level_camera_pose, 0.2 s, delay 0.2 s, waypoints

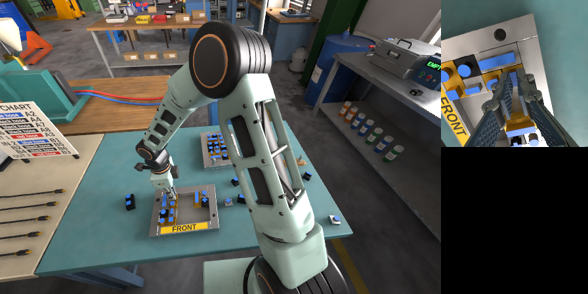R -196 643 353, 1 100 0, -11 0 99, 10. Base. Camera 701, 0 72 69, 100 0 0
R451661338501600500489500599010 B500500500

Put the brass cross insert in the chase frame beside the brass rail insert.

R451659338501600500489500599018
